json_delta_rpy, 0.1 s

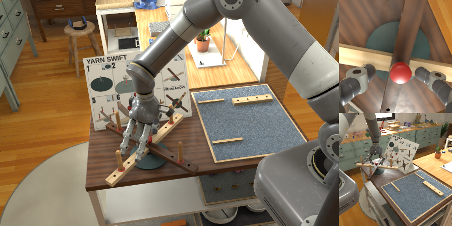R 563 318 94, -2 2 -100, -66 75 3, 61, tips 0 -43 175, 30 123 159, 0 41 178, -30 124 157. Base. Camera -243 525 885, 73 -26 -64, -37 -93 -4

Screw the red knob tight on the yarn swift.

{"arm": {"position": {"x": -0.3, "y": 1.6, "z": 0.2}, "rotation": {"roll": 0.0, "pitch": 0.0, "yaw": 11.0}}}
